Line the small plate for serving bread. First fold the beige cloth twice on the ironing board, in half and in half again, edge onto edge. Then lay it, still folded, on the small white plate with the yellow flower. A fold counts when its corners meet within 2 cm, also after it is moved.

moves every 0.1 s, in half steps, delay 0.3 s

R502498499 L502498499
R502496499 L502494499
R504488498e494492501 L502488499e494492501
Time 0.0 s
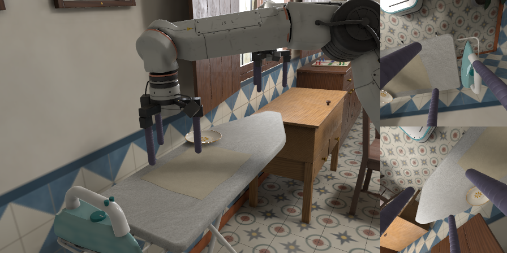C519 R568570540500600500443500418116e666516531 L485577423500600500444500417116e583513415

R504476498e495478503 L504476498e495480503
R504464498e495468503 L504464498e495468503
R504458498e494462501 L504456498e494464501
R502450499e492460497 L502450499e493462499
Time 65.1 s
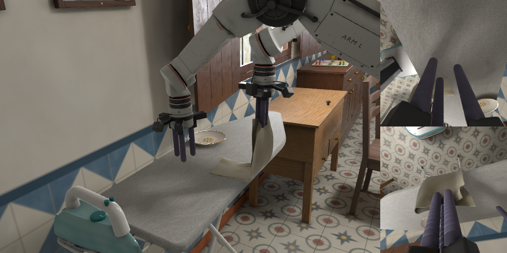C519 R551589488498600501494501400009e632499542 L490603471500600500418500557040e546491405

R451556523493498490500e452568477
R455560521492498488500e451574471
R459562521492498488500e450576465
R464560518492496488500
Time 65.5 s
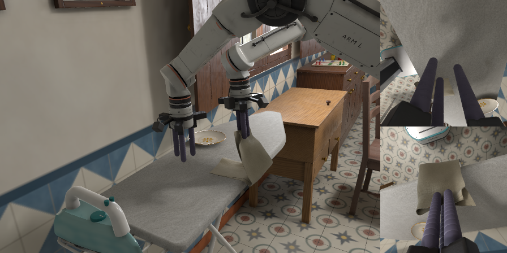C519 R538600494508600495495496400009e621512539 L490603471500600500418500557040e546490405

R470558515492496488500
R478554514493498490500
R483550511495500491500
R491540509496500493500
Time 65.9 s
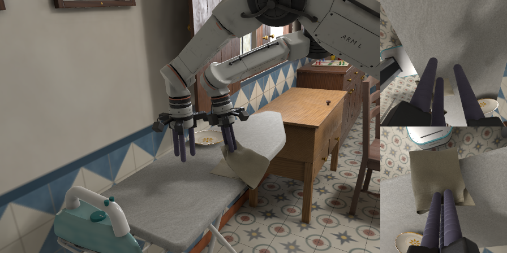C519 R529614498519598488497489401009e611527532 L490603471500600500418500557040e546490405

R496530505498500496500
R499516503
R503504501500500500500
hold
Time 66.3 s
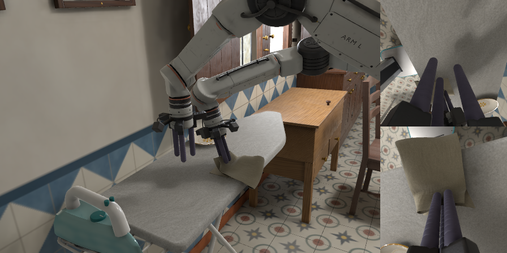C519 R525625500526595484496485401009e605539522 L490603471500600500418500557040e546490405

hold
R504498500
hold
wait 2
R506498499
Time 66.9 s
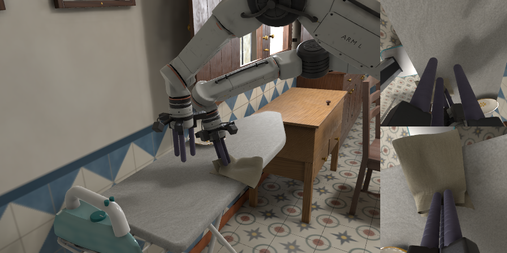C519 R525626500526595484496485401009e604541520 L490603471500600500418500557040e546490405

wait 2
R504496503500500500516
R502496504
R499496503500500500531
R497494504
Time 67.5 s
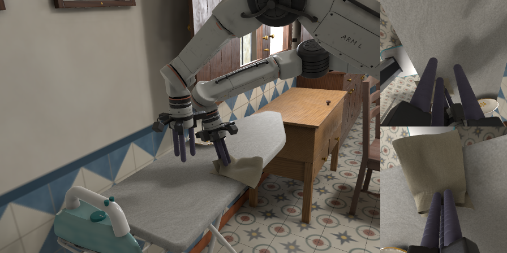C519 R525626500526595484496485401009e604541521 L490603471500600500418500557040e546490405

R496494506500500500506
R496492506
R495488507
R491478509
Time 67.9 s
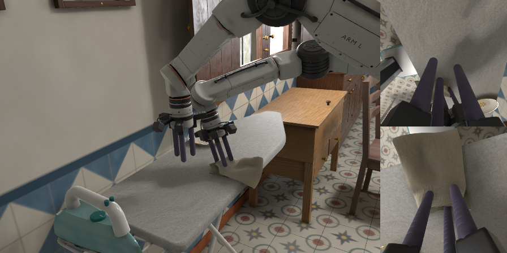C519 R524626501526595484496485401040e603542519 L490603471500600500418500557040e546490405

R491466509501500502500
R495458507505502509500e502480513
R500456504509502513503e516462537
R505458506511502517500e523452545
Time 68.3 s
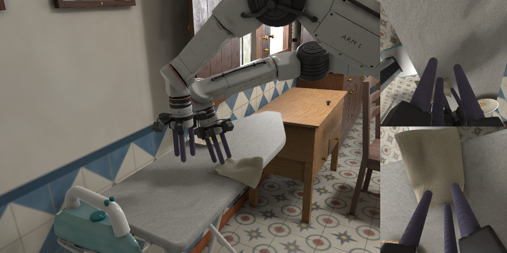C519 R521623503526595484496485401046e602543516 L490603471500600500418500557040e546490405

R508464503513504520500e529450548
R510468502514504522500
R514470502514504522500
R516472501514504522500
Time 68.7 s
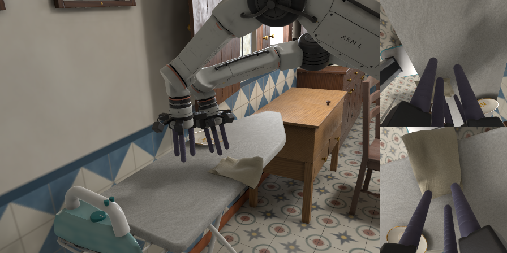C519 R520615504518598490496490401049e606533523 L490603471500600500418500557040e546490405

R518480500512504519500
R517488498507502514500
R511494499504502507500
hold
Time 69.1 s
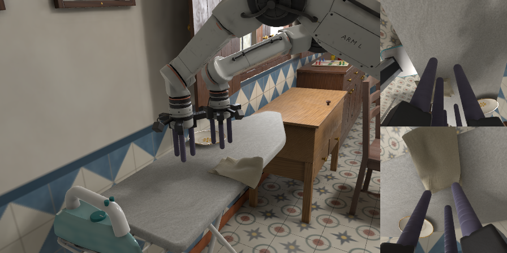C519 R522609504500600500493500400049e614521533 L490603471501600500418500557040e546490405

hold
hold
hold
R505500497500500500497
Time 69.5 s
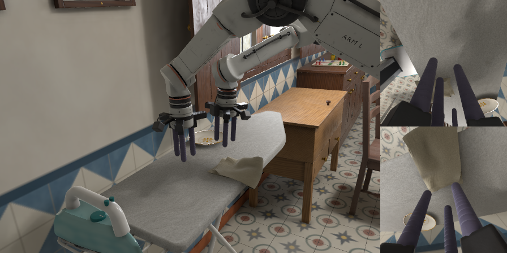C519 R524607504494600504491504400049e617516535 L490603471500600500418500557040e546491405

R507516492499500498500
R510534488495500496493
R512550485495500494500e485542497
R511560486496500493500e484550495
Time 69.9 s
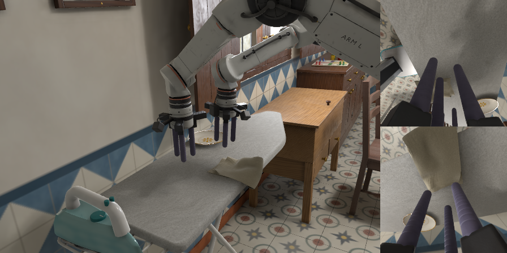C519 R524607504494600504491504400049e617516535 L490603471500600500418500557040e546490405

R509560491497500495500
R506552495
R504542498
R503530501498500501497
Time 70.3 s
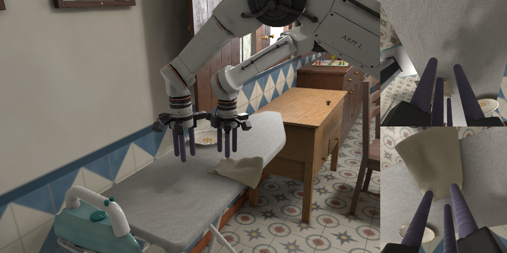C519 R526618501499600501492501400042e614523535 L490603471500600500418500557040e546491405

R503520501
R503512501500498500500
R500504500500496500500
R495500498500494500500
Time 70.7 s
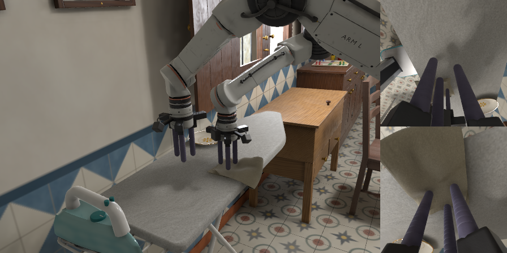C519 R526628500500600500492500400042e612528533 L490603471500600500418500557040e546490405

R493500499500492500500
R492500497500492500500e495522494
R492500497500492500500
R495500498500494500500
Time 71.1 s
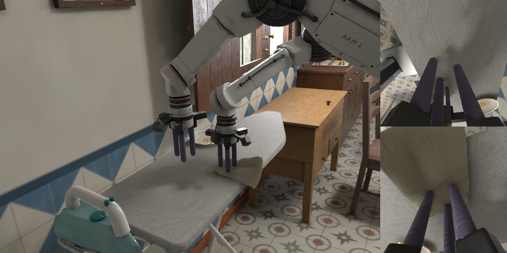C519 R525630500500600500494500400039e612530533 L490603471500600500418500557040e546490405

R497496499501496502500
R500490500
R503478501
R503464501498500501503
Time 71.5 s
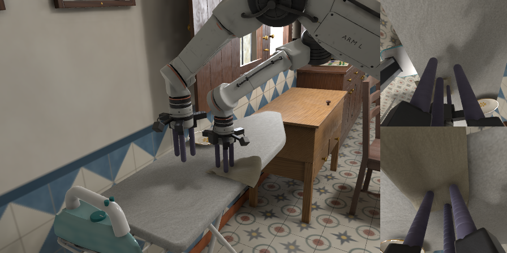C519 R523630500501600500500500400039e611532532 L490603471500600500418500557040e546491405

R503450501501502502500
R505442504502506504508e506472504
R503436510503508505500e511470508
R502438517504510507503e513468509
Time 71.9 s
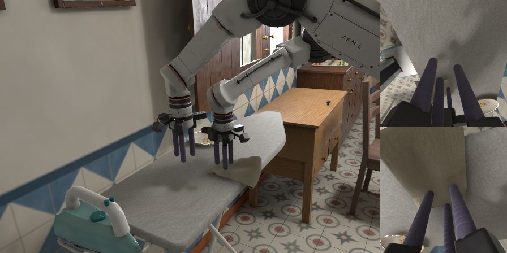C519 R523626500500600500501500400039e611529532 L490603471500600500418500557040e546491405

R502446521503510505500e513472507
R503458519502506504500e509480504
R501476511e503494501
R502492504501502502500e497504499
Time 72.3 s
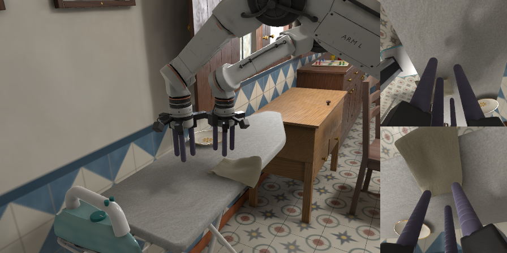C519 R523613502496600503495502400050e614521534 L490603471500600500418500557040e546490405

R503498501
hold
R506498499
R521498489505500504500
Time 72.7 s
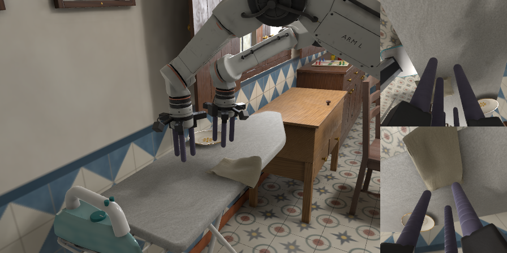C519 R523607504494600504492503400050e616517535 L490603471500600500418500557040e546490405

R538498478508500512503
R552500469511500517500e526466516
R558502468514500520506e526462511 L504496500501500502497
R561506465516500523500e521456498 L510500506500500500500
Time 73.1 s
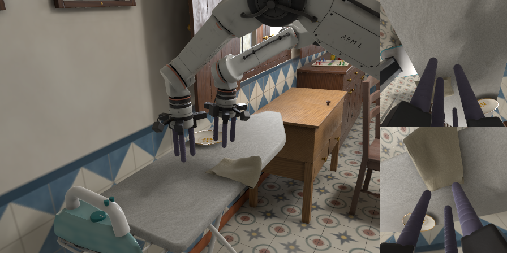C519 R524607503492600505492505400050e617516536 L490603471500600500418500557040e546490405

R562510464517500525500e516454487 L516504514496500497491
R561514465517500525500e506458477 L525508523495500496500
R555516467518500527505e494464467 L532510531495500494494
R546518472519500528500 L535516534494500492500
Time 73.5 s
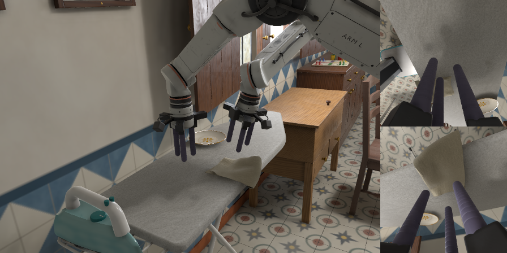C519 R536608496477596516490514401056e624505538 L491603471500600500418500557037e546490405

R536518479521500528506 L537520537495500491496
R529522483520500526500 L537524537495500491500
R525528483518502527505 L536528535495500494500
R520536487519502528500e448530439 L534532536498500496500
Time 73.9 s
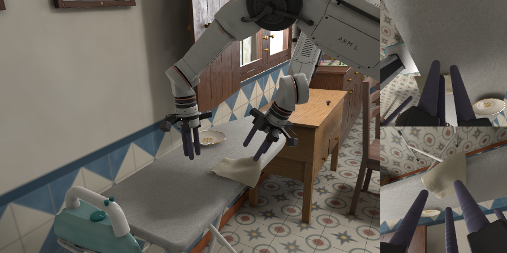C519 R548612489458586529486525404061e623496530 L497606478505600496418507557025e546493412

R518542491519500528503 L533534535
R512546492518500527500e445568449 L529534530500500500500
R504548498517500525500e452594480 L524534526
R497546504514500522500e463604507 L521530523
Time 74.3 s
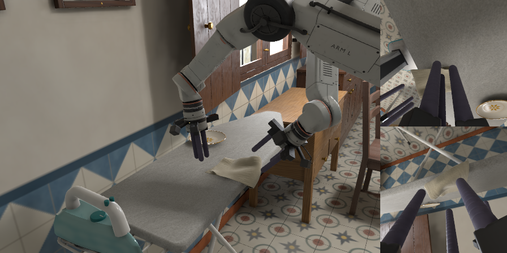C519 R553619486442571541480536409072e614497516 L504613486511599493418513556021e547499421

R494542505511500517500e476594515 L517526520
R496528506508500512500e487564509 L511516512
Re496528505
R502498499 L504498498
